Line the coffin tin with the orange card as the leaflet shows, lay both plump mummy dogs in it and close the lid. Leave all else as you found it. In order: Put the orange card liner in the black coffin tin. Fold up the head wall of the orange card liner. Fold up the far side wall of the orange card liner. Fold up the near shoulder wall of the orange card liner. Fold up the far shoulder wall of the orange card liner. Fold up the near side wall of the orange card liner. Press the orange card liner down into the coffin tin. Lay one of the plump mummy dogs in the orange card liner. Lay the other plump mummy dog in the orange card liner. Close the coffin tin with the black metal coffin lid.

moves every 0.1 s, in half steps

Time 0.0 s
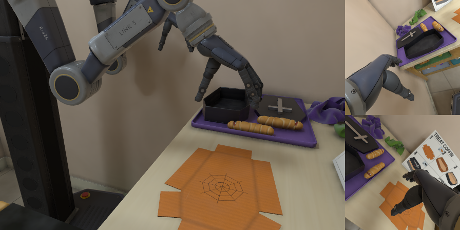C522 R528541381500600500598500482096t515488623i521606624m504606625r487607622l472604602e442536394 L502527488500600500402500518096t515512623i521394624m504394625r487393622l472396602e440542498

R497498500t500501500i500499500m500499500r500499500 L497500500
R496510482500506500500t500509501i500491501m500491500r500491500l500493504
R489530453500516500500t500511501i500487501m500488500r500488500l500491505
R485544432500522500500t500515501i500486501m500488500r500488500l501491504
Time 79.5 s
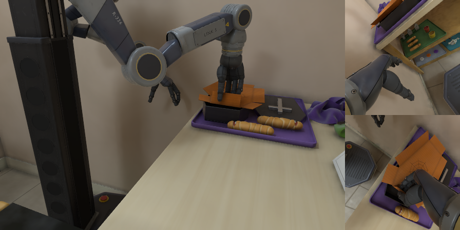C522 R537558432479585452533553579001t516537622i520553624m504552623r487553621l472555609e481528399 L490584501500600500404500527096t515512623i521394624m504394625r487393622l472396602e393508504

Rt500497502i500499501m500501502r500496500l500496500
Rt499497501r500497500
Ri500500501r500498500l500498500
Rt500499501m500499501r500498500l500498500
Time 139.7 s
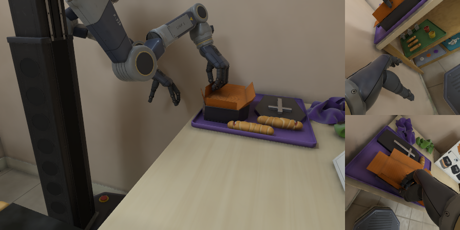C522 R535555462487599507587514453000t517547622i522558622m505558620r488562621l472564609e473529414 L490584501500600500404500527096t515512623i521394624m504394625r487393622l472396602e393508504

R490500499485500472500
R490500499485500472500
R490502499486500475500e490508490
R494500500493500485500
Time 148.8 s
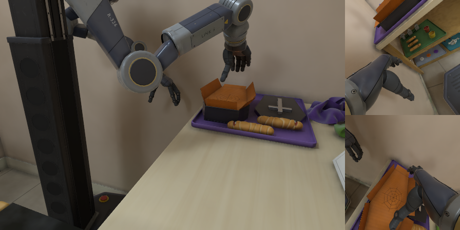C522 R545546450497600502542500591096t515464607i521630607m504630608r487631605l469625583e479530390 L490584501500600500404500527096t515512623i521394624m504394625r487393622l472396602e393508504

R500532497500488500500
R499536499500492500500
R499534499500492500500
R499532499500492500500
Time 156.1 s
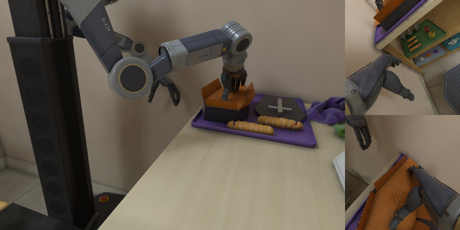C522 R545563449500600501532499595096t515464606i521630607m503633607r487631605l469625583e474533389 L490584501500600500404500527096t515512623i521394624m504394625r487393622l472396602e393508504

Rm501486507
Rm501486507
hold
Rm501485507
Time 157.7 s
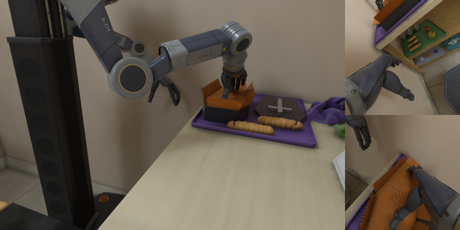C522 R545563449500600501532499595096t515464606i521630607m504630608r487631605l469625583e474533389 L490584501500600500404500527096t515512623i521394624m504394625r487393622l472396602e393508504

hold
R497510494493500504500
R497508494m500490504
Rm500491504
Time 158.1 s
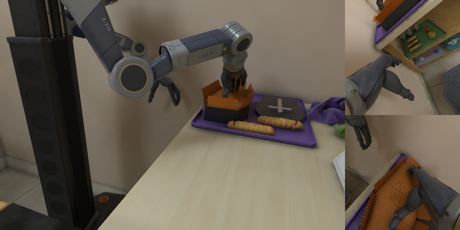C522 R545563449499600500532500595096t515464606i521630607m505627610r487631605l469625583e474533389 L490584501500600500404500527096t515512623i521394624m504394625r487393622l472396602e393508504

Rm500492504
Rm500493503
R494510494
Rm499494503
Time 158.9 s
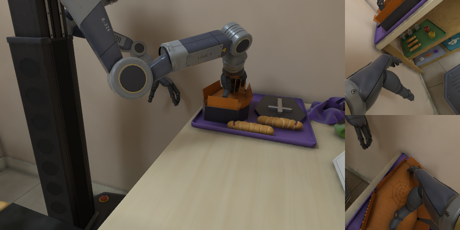C522 R545564448499600500532500595096t515464606i521630607m504628609r487631605l469625583e474533389 L490584501500600500404500527096t515512623i521394624m504394625r487393622l472396602e393508504

R497512494m500495502
Rm499495502
R496510496m499496502
R496510496
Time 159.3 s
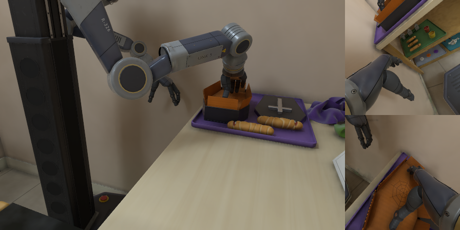C522 R545565448499600500532500595096t515463606i521630607m504629608r487631605l469625583e474533389 L490584501500600500404500527096t515512623i521394624m504394625r487393622l472396602e393508504

Rt500500501
R497510494
R497510494m500496503
R497510494
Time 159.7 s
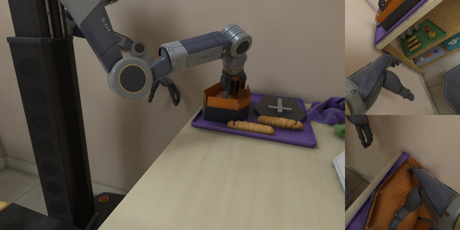C522 R544566448498600499532502595096t515463606i521630607m504629609r487631605l469625583e474533389 L490584501500600500404500527096t515512623i521394624m504394625r487393622l472396602e393508504

R499508496m500496502
Rt499501500
R499504499m500498501
R497504497t500501500
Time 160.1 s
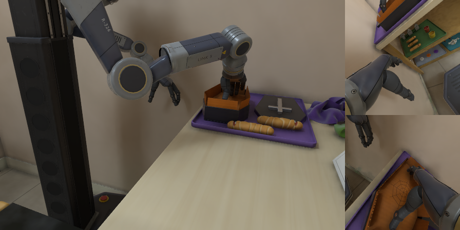C522 R544567447498600499532502595096t515464606i521630607m504628609r487631605l469625583e474533389 L490584501500600500404500527096t515512623i521394624m504394625r487393622l472396602e393508504

R497504497
R497504497m500499500
hold
R497504497m500499500
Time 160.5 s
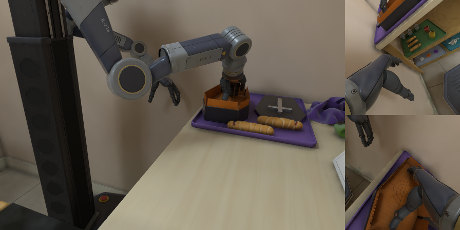C522 R544567447498600498532502595096t515464606i521630607m504629609r487631605l469625583e473533389 L490584501500600500404500527096t515512623i521394624m504394625r487393622l472396602e393508504

Rt501500500
Rm500499501
R499502499
Rt501499500m501500501
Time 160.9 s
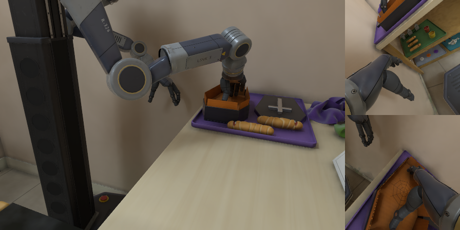C522 R544568447498600498532502595096t515464606i521630607m504630608r487631605l469625583e473533389 L490584501500600500404500527096t515512623i521394624m504394625r487393622l472396602e393508504

hold
hold
R499502499
R497504500t499500500
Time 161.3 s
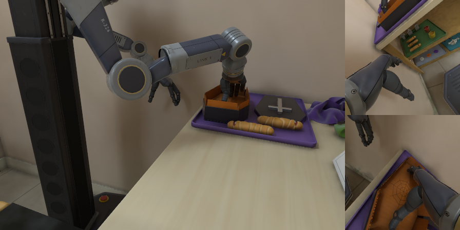C522 R544568447498600498532502595096t516463606i521630607m504630609r487631605l469625583e473533389 L490584501500600500404500527096t515512623i521394624m504394625r487393622l472396602e393508504

R497508500500500500500
R499508501503500500500m500499500
R500508500
R499508499
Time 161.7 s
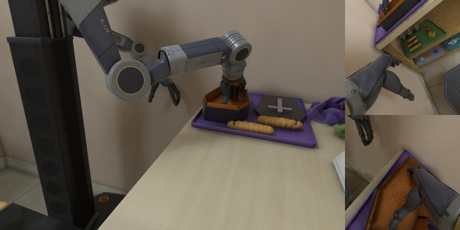C522 R544570447498600500532501595096t515463606i521630607m505630608r487631605l469625583e473534389 L490584501500600500404500527096t515512623i521394624m504394625r487393622l472396602e393508504

R499506499m499500500
R497506500501500499500
R497506500m499500500
R499506499501500499500
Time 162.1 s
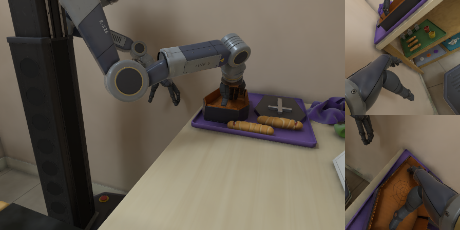C522 R544571447498600501532500595096t515463606i521630607m504630608r487631605l469625583e472534389 L490584501500600500404500527096t515512623i521394624m504394625r487393622l472396602e393508504

R500504500
R499504501
hold
R497502500
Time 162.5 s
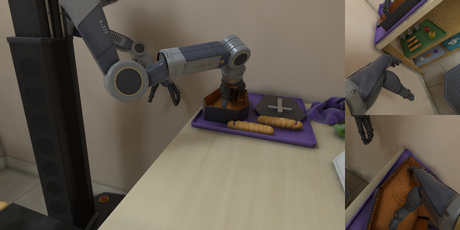C522 R544572447499600501532499595096t515463606i521630607m504630608r487631605l469625583e471534389 L490584501500600500404500527096t515512623i521394624m504394625r487393622l472396602e393508504

R497504500
hold
R497502500
R499504499
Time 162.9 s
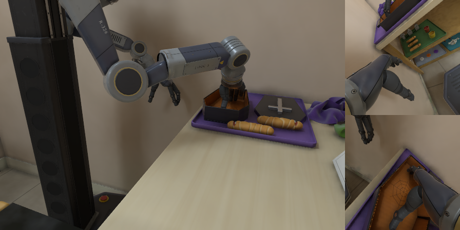C522 R544573447499600501532499595096t515463606i521630607m503630608r487631605l469625583e471534389 L490584501500600500404500527096t515512623i521394624m504394625r487393622l472396602e393508504

Rm501500500
R500502500
R499502501
R497502500
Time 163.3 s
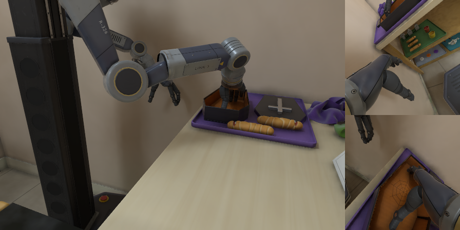C522 R544573448499600501532499595096t515463606i521630607m504630608r487631605l469625583e471534389 L490584501500600500404500527096t515512623i521394624m504394625r487393622l472396602e393508504

R497504500500500500500
hold
R497506500
Rt500501500
R497506500
R499508499
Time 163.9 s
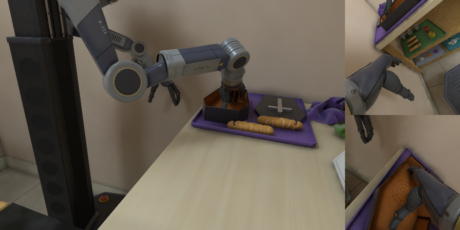C522 R544574448499600502532499595096t515463605i521630607m504631607r487631605l469625583e471534389 L490584501500600500404500527096t515512623i521394624m504394625r487393622l472396602e393508504

hold
R497508500m499499502
R497510500
hold
R499500499500500500500t500502502
R499500499499500501500
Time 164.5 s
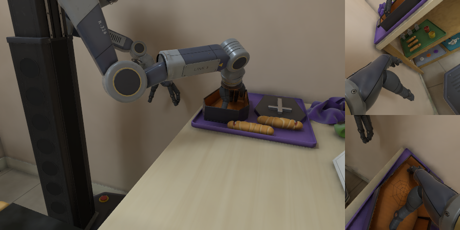C522 R544574448500600502532498595096t515463605i521630607m504631608r487631605l469625583e471534389 L490584501500600500404500527096t515512623i521394624m504394625r487393622l472396602e393508504

Rm500498502
hold
Rt500502502
hold
R497500500499500501500m499498501
R496494499m499497501
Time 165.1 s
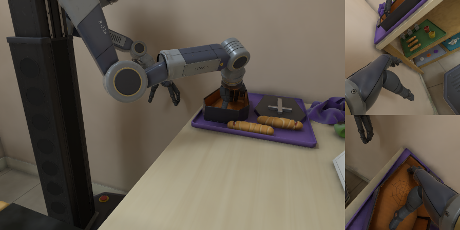C522 R544573448499600502532498595096t515464606i521630607m504631609r487631605l469625583e471534389 L490584501500600500404500527096t515512623i521394624m504394625r487393622l472396602e393508504

R497490497
R499486499m500499500
R500482500t500499499m501501499
R500478500m501502499
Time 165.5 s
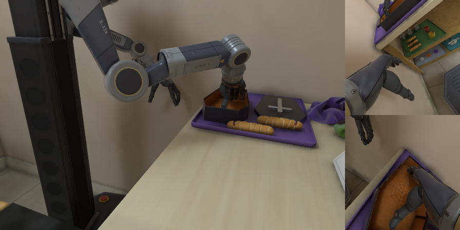C522 R544571447499600501532499595096t515465608i521630607m503629609r487631605l469625583e472534389 L490584501500600500404500527096t515512623i521394624m504394625r487393622l472396602e393508504

R499474501
R499474501t500499499
R497478500
R499486499
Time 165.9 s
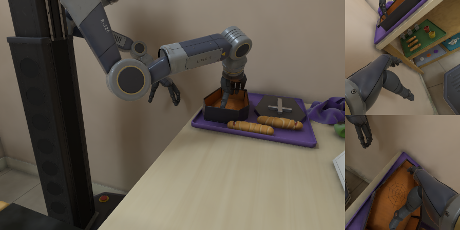C522 R544566448499600501532499595096t515464606i521630607m504630609r487631605l469625583e473533389 L490584501500600500404500527096t515512623i521394624m504394625r487393622l472396602e393508504

hold
hold
R497486497t500501502i500497502m500498502r500498502l501498502
R494472494t500508508i500489509m500489509r500490509l502491510
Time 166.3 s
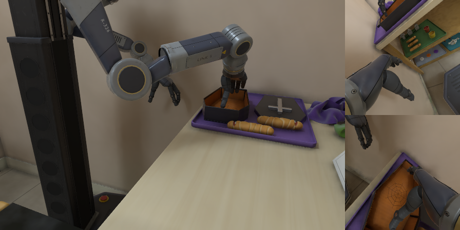C522 R545564447499600501532499595096t515464606i521630607m504630609r487630605l470624584e473533389 L490584501500600500404500527096t515512623i521394624m504394625r487393622l472396602e393508504

R496464493t500512510i500487510m500487510r500488510l502490510
R496464493t500512508i500488509m500487509r500487510l502491509
R496464490t500509505i500487508m500487508r500486509l501490509
R496468487i500489507m500488507r500487507l500490508
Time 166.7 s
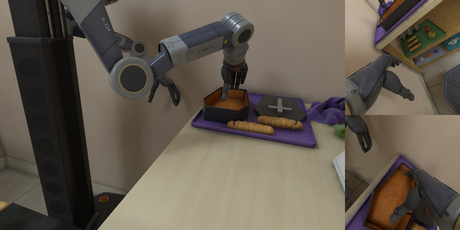C522 R544557446499600501532499595096t515477616i521615619m504615620r487616617l472613596e475532389 L490584501500600500404500527096t515512623i521394624m504394625r487393622l472396602e393508504

R501476476t500503502i500489506m500488505r500486505l500490507
R505484463t500503502i500489504m500488502r500487502l500491506
R508486457497502500500t500504503i500489503m500489501r500489500l501491505
R509486456t500508504i500492501m500487500r500488500
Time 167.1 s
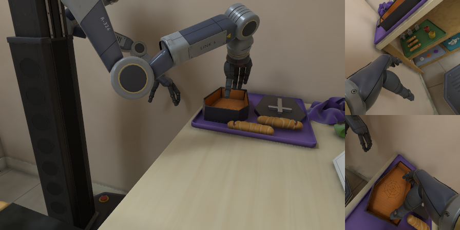C522 R545553439499600501533500594096t515481620i521601625m504600625r487599622l472601604e475532387 L490584501500600500404500527096t515512623i521394624m504394625r487393622l472396602e393508504

R511488457497502500500t500509504i500487500m500487500r500488500l500494503
R511488457497502500500t500513504i500489500m500488500r500487500l500490504
R508488457497502500500t500511502i500489500m500489500r500494500l500490503
R508486457497502500500t500510501i500495500m500495500r500495500l500489502
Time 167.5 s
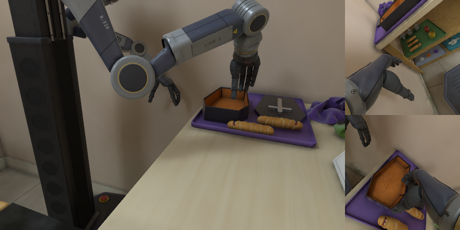C522 R548550429499600499534501594077t515494624i521587625m504585625r488585621l472590609e477531384 L490584501500600500404500527096t515512623i521394624m504394625r487393622l472396602e393508504

R508486457497502500500t500512500i500496500m500496500r500497500l500495500
R508488457497502500500t500511500i500496500l500497500
R505494463496500501500t500511500
R502502469496500501500t500501500i500498500m500499500
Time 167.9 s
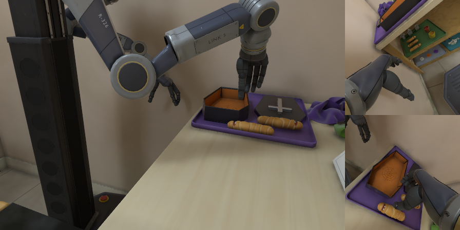C522 R550548420498600497535504594059t515507625i521582625m504581625r488582621l472584609e478529381 L490584501500600500404500527096t515512623i521394624m504394625r487393622l472396602e393508504

R501506473t500508500i500494500m500497500
R502506472497502500500t500500499i501500500m499500500
R502506472t500510500i500496500m500498500
R502506472497500500500t500501500i500502500m500502500
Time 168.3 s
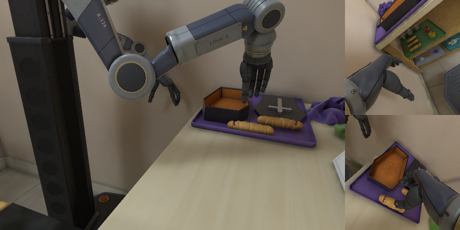C522 R550550414498600495536506593053t515511624i521579626m504580625r488582621l473584609e478529379 L490584501500600500404500527096t515512623i521394624m504394625r487393622l472396602e393507504

R502506472496500501500m500501500
R504504470
R501504470499502501500
R501506473499502501500
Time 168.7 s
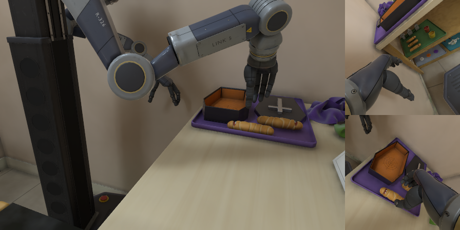C522 R551551409497600493536508593053t515513625i521580626m504581625r488582621l473584609e478529378 L490584501500600500404500527096t515512623i521394624m504394625r487393622l472396602e393507504

R500504483
hold
hold
hold
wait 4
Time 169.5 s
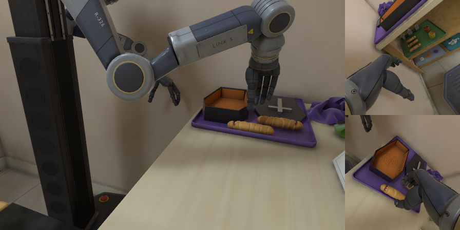C522 R551551406496600492536508593053t515513625i521580626m504581625r488582621l473584609e478529377 L490584501500600500404500527096t515512623i521394624m504394625r487393622l472396602e393507504

R497512500499500499500
R497526500
R497530500
R500528500
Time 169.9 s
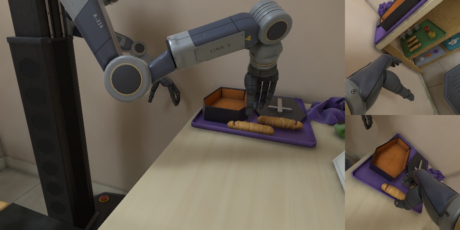C522 R551556406497600492536509593053t515513625i521580626m504581625r488582621l473584609e476530377 L490584501500600500404500527096t515512623i521394624m504394625r487393622l472396602e393507504

R500530500
R497530500
R497530500
R500526500
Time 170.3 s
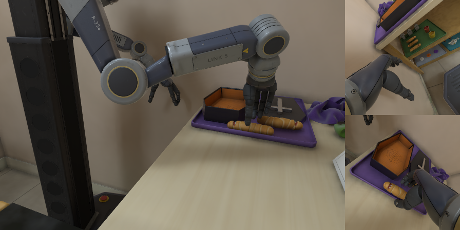C522 R552563406497600492536509593053t515513625i521580626m504581625r488582621l473584609e474531378 L490584501500600500404500527096t515512623i521394624m504394625r487393622l472396602e393508504

R497516500
R497504500
hold
hold
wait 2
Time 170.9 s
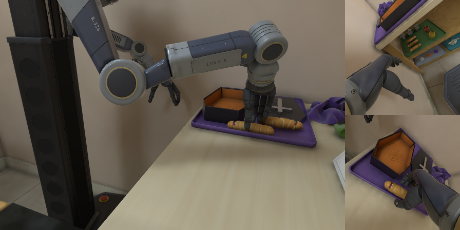C522 R551565406497600492536509593053t515513625i521580626m504581625r488582621l473584609e474532378 L490584501500600500404500527096t515512623i521394624m504394625r487393622l472396602e393508504

R499502501
R499504501500502500500
R499508501
R499508501
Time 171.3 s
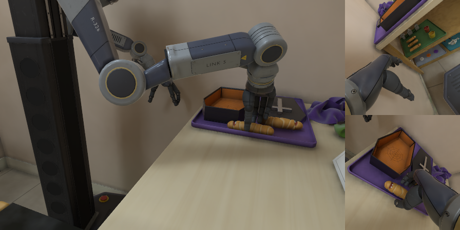C522 R552566406497600492537509592053t515513625i521580626m504581625r488582621l473584609e474532378 L490584501500600500404500527096t515512623i521394624m504394625r487393622l472396602e393508504

R499506501
R499504501
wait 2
R499500499
hold
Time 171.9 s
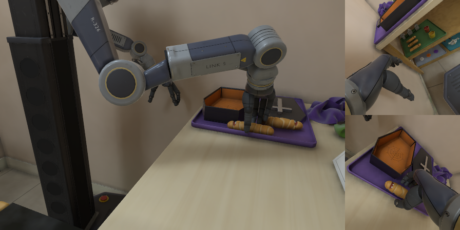C522 R552567406497600492537509592053t515513625i521580626m504581625r488582621l473584609e473532378 L490584501500600500404500527096t515512623i521394624m504394625r487393622l472396602e393508504

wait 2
Rt500505500i500495500m500495500r500495500l500496500
hold
Ri500495500m500495500r500495500l500496500
Rt500504500i500495500m500495500r500495500l500496500
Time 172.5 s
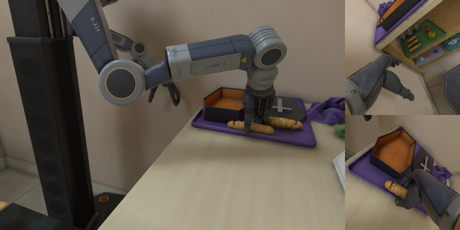C522 R552567406497600492537509592044t515517625i521576626m504576625r488577622l473580609e473532378 L490584501500600500404500527096t515512623i521394624m504394625r487393622l472396602e393508504

Rt500504500i500494500m500495500r500495500l500496500
Rt500504500i500494500m500495500r500495500l500496500
Rt500504500i500494500m500495500r500495500l500496500
Rt500505500i500494500m500495500r500495500l500495500
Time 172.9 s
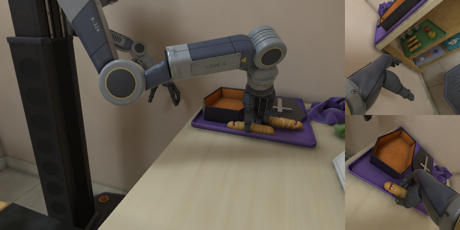C522 R552567406497600492537509592033t515521625i521569626m504570625r488571622l473575609e473532378 L490584501500600500404500527096t515512623i521394624m504394625r487393622l472396602e393508504

Rt500505500i500494500m500495500r500495500l500495500
Rt500505500i500499500m500495500r500495500l500495500
Rt500504499i500497499m500499499r500494500l500492500
Rt500508498i500495498m500499499
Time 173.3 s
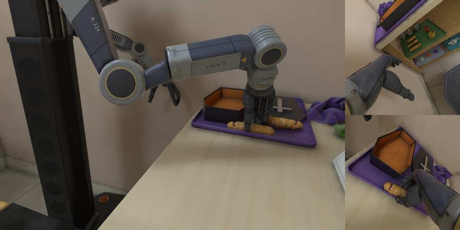C522 R552567406497600492537509592029t515523625i521567626m504567626r488565622l472568609e473532378 L490584501500600500404500527096t515512623i521394624m504394625r487393622l472396602e393508504

Rt500511497i500493498
Rm500498499
Rt500511498m500497500l500498500
Rm500497499
hold
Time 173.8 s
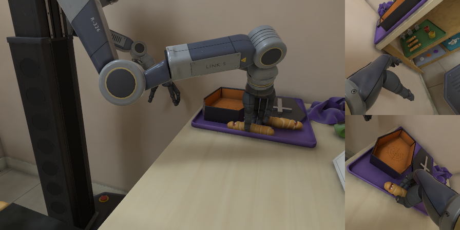C522 R552567406497600492537509592027t516524624i521566625m504567625r487564622l472563609e473532378 L490584501500600500404500527096t515512623i521394624m504394625r487393622l472396602e393508504

hold
hold
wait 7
R499494499
R499490499
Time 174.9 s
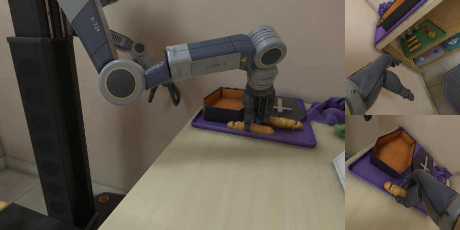C522 R552567406497600492537509592027t516525625i521566625m504567625r487564622l472562609e473532378 L490584501500600500404500527096t515512623i521394624m504394625r487393622l472396602e393508504

R499488499
R497486500t500509498i500493499m500497500r500498499l500499500
R499486501t500507498
R499486501
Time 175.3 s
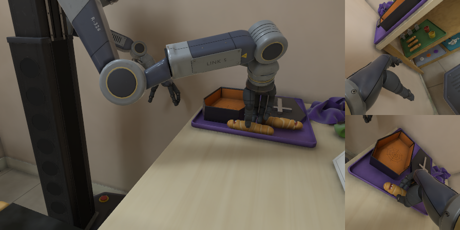C522 R552564406497600492537509592017t515531623i521561625m504564625r488562621l472562609e474531378 L490584501500600500404500527096t515512623i521394624m504394625r487393622l472396602e393508504

R497480500t501504500m500498500l500498500
R499474499t500503500i500498500r500501500
R500472500t500504500i500498500m500498500
R499476501t500500501i500498501m500496500r500497501l500494500
